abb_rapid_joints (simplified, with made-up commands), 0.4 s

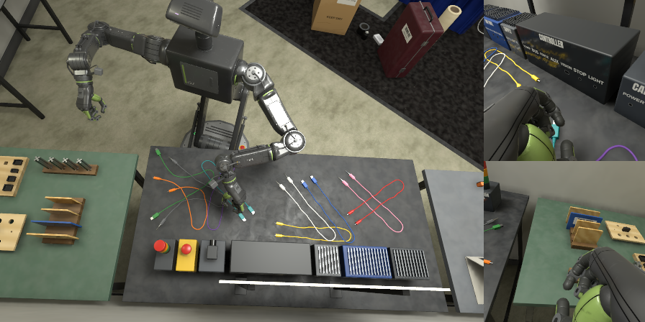R joints -46 74 66 129 91 -69 37, 361 -348 230, 4 38 -92, 100 -7 1, 4, tips 17 33 106, 18 61 108, 6 44 74, -10 40 66, -21 39 59. L joints 67 51 -79 110 30 -97 142, 541 287 88, 47 -12 -88, -24 -97 1, 10, tips 17 -29 106, 18 -65 108, 6 -44 74, -10 -40 66, -21 -39 60. Torso joints 411. Base. Camera 812 357 1258, -39 -7 -92, -30 95 6
T_ROB_R: MoveAbsJ [-45.7,73.9,66.1,128.9,90.7,-69.0,37.3], v10, fine, tool0;
T_ROB_R: g_MoveTo 3.9;
T_ROB_R: Set_thumb [17.2,33.3,106.4];
T_ROB_R: Set_index [18.1,60.9,107.9];
T_ROB_R: Set_middle [6.3,43.6,74.1];
T_ROB_R: Set_ring [-9.8,40.1,66.0];
T_ROB_R: Set_little [-21.5,39.2,59.4];
T_ROB_L: MoveAbsJ [67.2,50.6,-79.5,109.8,29.7,-96.5,142.2], v10, fine, tool0;
T_ROB_L: g_MoveTo 9.9;
T_ROB_L: Set_thumb [17.3,-29.4,106.5];
T_ROB_L: Set_index [17.8,-65.0,107.8];
T_ROB_L: Set_middle [6.4,-43.6,74.0];
T_ROB_L: Set_ring [-9.9,-39.8,66.1];
T_ROB_L: Set_little [-21.0,-38.7,59.9];
Set_torso [411.5];
Set_base [0.0,0.0,0.0];

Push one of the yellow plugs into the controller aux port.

T_ROB_R: Set_thumb [17.2,33.2,106.4];
T_ROB_R: Set_index [18.0,61.0,108.0];
T_ROB_R: Set_middle [6.2,43.6,74.0];
T_ROB_R: Set_ring [-9.9,40.3,65.5];
T_ROB_R: Set_little [-21.3,39.2,59.5];
T_ROB_L: MoveAbsJ [64.7,61.0,-76.0,102.5,29.8,-90.1,143.3], v400, fine, tool0;
T_ROB_L: g_MoveTo 10.2;
T_ROB_L: Set_thumb [17.2,-28.5,106.7];
T_ROB_L: Set_index [17.5,-65.2,107.1];
T_ROB_L: Set_middle [6.4,-43.8,73.4];
T_ROB_L: Set_ring [-10.0,-39.9,66.0];
T_ROB_L: Set_little [-20.7,-38.6,60.0];
Set_base [0.0,0.2,0.0];
